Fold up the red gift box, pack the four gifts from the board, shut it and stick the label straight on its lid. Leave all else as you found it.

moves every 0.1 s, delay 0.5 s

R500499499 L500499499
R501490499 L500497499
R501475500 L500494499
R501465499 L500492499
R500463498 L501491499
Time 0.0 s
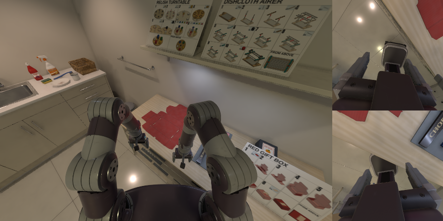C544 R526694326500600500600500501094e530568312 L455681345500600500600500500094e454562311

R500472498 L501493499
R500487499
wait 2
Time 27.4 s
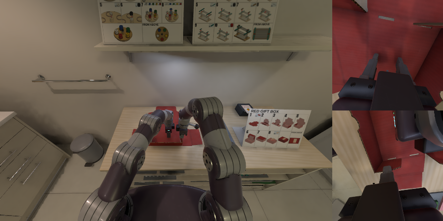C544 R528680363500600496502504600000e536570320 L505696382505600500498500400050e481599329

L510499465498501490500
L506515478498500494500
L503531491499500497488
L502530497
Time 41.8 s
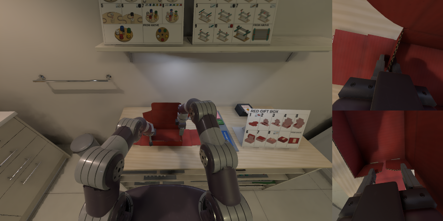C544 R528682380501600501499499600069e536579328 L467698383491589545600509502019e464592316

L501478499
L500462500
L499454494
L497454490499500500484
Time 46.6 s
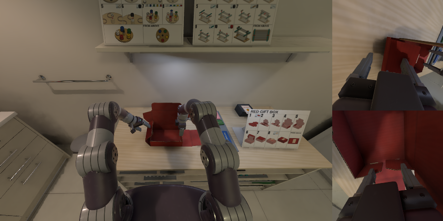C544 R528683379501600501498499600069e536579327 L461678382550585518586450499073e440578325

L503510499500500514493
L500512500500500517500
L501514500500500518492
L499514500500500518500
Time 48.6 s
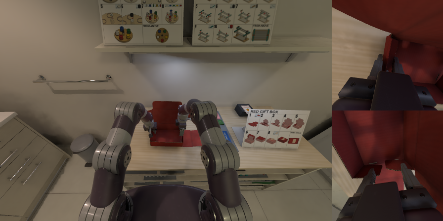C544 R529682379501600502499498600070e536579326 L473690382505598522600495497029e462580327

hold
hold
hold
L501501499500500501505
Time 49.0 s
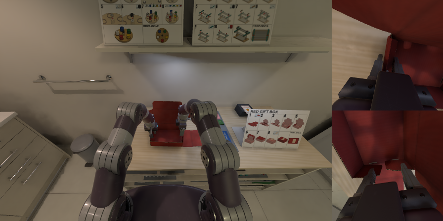C544 R529682379502600502498498600070e536579327 L472691383502597523600499496028e464580327

hold
hold
hold
L500501499500500501497
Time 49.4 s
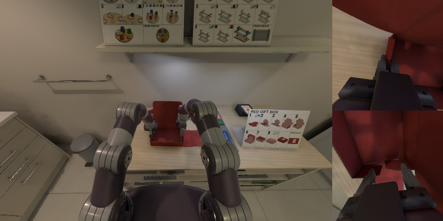C544 R529682379502600503499497600070e537579327 L472691383502597523600499497013e464580327

L499502499500500501496
L499504499502500500500
L497506500508500501500
L497507500513500501500
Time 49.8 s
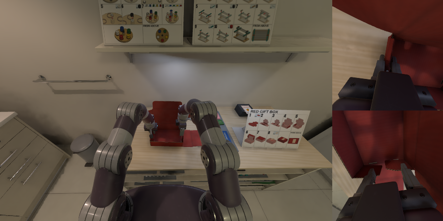C544 R529682379502600502498498600070e536579327 L472691382501597523600499497019e464580327

L498507499513501502500
L498508499510501503500
L497508498509500504495
L496509498505500504500
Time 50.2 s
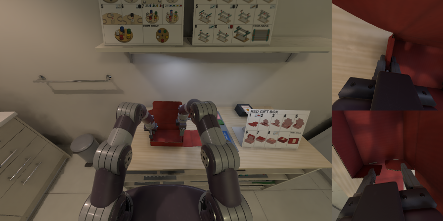C544 R529682379502600503498497600070e536579327 L472692383501596526600500497016e464580327

L496512497501500504500
L496515497499500504500
L496517497499500504500
L496518497499500504500
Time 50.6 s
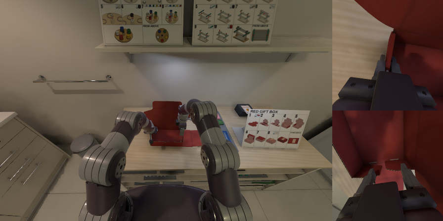C544 R529682379502600503498497600070e536579327 L471694383499590543600503496016e464585320

L496516498
L496518498500500504500
L496519498
L496519498500500504500
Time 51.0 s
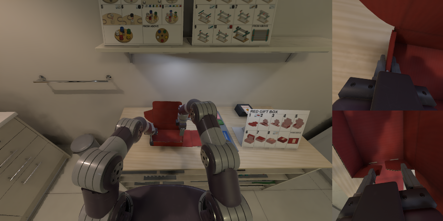C544 R529682380502600503498497600070e536579327 L470696383496589546600506496016e464590315

L496520499500500504515
L497520499500500503504
hold
L498517500502500501500
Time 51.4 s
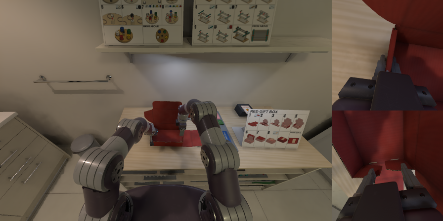C544 R529683380501600503498497600071e536579328 L470697384496589546600507496016e464592315

L499517500
hold
hold
L499510498502499499500
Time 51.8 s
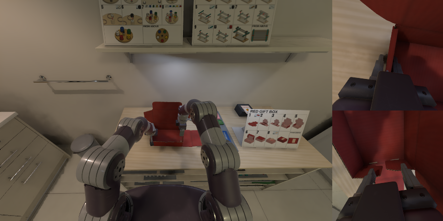C544 R529683380501600503499497600070e536579328 L470698383494590544600508496023e465592317

L499502496502498497503
L498496497
L498492501504500500487
L499493502
hold
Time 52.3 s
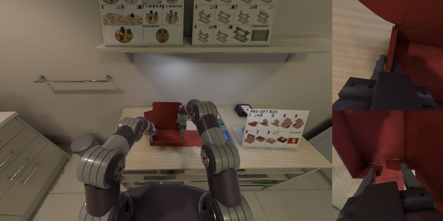C544 R529683379502600503499497600070e536579328 L471698383495590544600507496020e465592317

hold
hold
L498501503501500502500
L497504503501500503500
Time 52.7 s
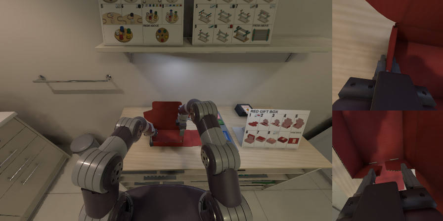C544 R529682379501600503499497600070e536579326 L471696381497590544600505498014e464589314

L497507502501500504500
L497508501501500504500
L497511500501500504500
L497514500501499504500
L497516500500499504500e503516499
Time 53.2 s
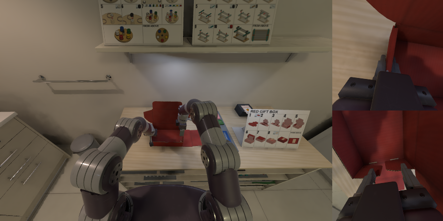C544 R529682379501600503499497600070e536579327 L470696381497589545600504497014e464589314

L497518500e504517500
L497519501500500504500e503519499
L497519501500500504514e503519499
L498519501500500504504e503519498
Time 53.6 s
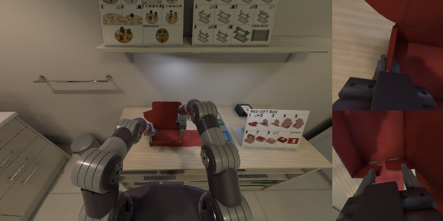C544 R529683380501600503498497600070e536579327 L470697382496589546600506497015e464591314

L498519501500500503500e502519498
L499517501e501519495
L499517502502499501500e501520494
L499517502e501520493
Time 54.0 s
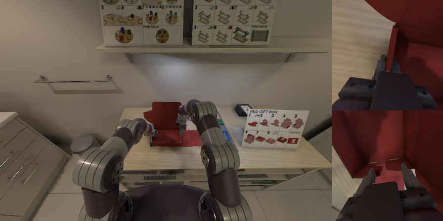C544 R529683380501600504498496600071e536579328 L470697382495589546600507497016e464592315

hold
hold
L499509501502499500500
L499502500502499498500
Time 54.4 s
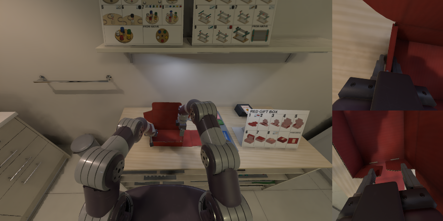C544 R529683380501600503498497600070e536579328 L470698382495590544600507497020e465592316

L499496500
L499492501503499500489
L499492502
hold
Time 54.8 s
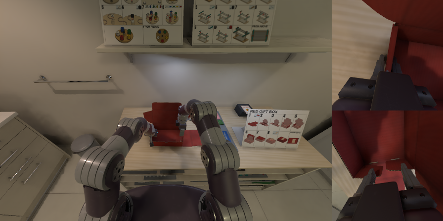C544 R529683380501600503499497600070e536579328 L470698382495590544600507497020e465592317

hold
hold
hold
L497503503
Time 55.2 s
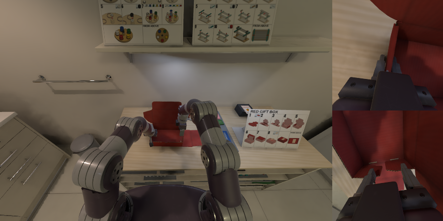C544 R529682379501600503499497600070e536579326 L470696380497590544600505498014e464589315

L497507503502500503500
L497509502
L498511501501499504500
L497514501501499505500
L497517501
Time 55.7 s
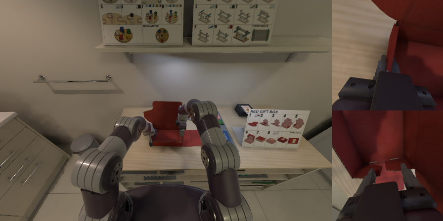C544 R529683379501600503499497600070e536579326 L470695380498590544600503498013e463588314

L497519501
L497520501500499504504
L497520501
hold
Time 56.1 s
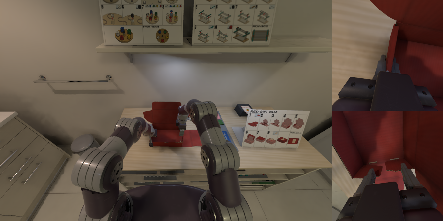C544 R529683380501600504498496600071e536579327 L470697381498589545600504498014e463590315

hold
hold
hold
hold
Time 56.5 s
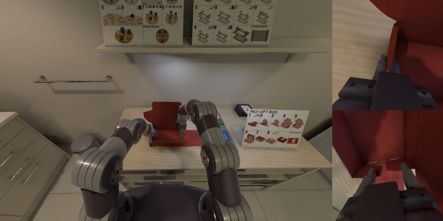C544 R529683380501600504498496600071e536580328 L470697382497589546600505498015e463592315

hold
hold
L498518501500500503514
hold
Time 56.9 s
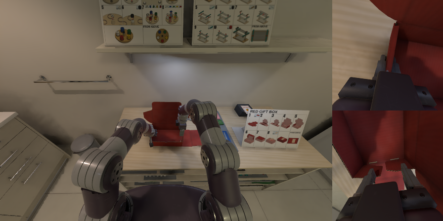C544 R529683380501600504498496600071e536579328 L470697382497589546600505498015e464592315

L498517502501500504490
L498516502
L499517502
hold
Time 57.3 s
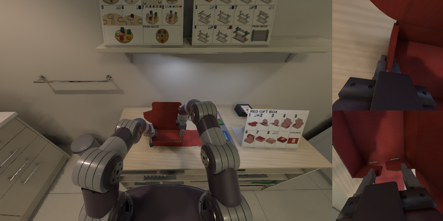C544 R529683380501600504498496600071e536579328 L470697382497589545600505498015e464592315

hold
L498518502502499503504
hold
L499519502
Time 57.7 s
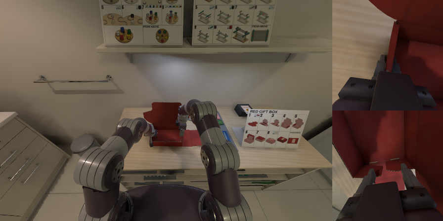C544 R529683380501600503498497600070e536579328 L470698382495590544600506498017e464592316

L499520502
hold
hold
hold
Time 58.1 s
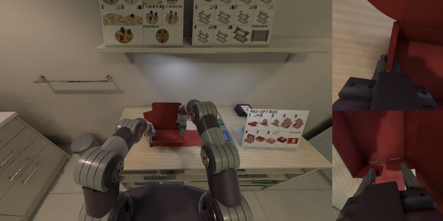C544 R529683380501600503499497600070e536580328 L470698382495589544600507498021e464592316

hold
hold
L498520502501499504505
L498519502501499507500
